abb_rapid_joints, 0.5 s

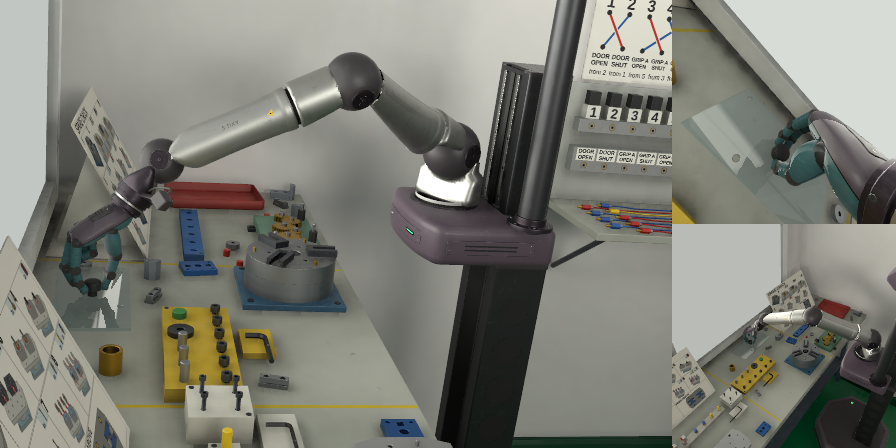R joints -32 65 -34 61 -126 -28 150, 751 205 51, 0 0 -100, 97 24 0, 20, tips 15 27 124, 24 61 125, 7 62 125, -10 43 56, -22 42 51. Torso joints 705. Base. Camera 741 1627 631, -26 -92 -30, -97 23 11
MoveAbsJ [-32.0,65.1,-34.0,60.9,-125.7,-28.3,150.2], vmax, fine, tool0;
g_MoveTo 19.8;
Set_thumb [15.1,26.7,124.0];
Set_index [24.5,61.3,125.4];
Set_middle [6.9,61.8,125.3];
Set_ring [-10.0,42.7,55.9];
Set_little [-21.7,41.7,51.0];
Set_torso [705.1];
Set_base [0.0,0.0,0.0];

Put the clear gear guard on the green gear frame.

MoveAbsJ [-32.5,63.8,-34.6,61.8,-125.9,-28.9,150.4], vmax, fine, tool0;
g_MoveTo 4.8;
Set_thumb [17.1,47.8,117.5];
Set_index [22.1,50.0,121.4];
Set_middle [6.1,52.2,121.3];
Set_ring [-10.0,42.7,55.8];
Set_little [-21.1,41.3,51.3];
Set_base [-0.2,0.0,0.0];
